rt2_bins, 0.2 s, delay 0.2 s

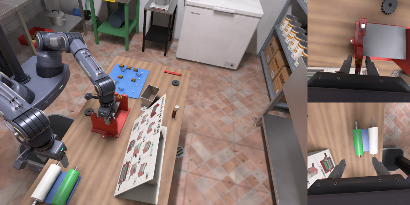R 530 -441 233, 0 0 -100, -100 -3 0, 75. L 585 -124 116, -1 0 -100, -5 100 0, 37. Base. Camera 908 -680 933, -13 67 -73, 96 27 8

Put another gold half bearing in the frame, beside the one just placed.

0 128 128 128 128 128 128 81 128 129 148 128 128 128 168 128 128 128
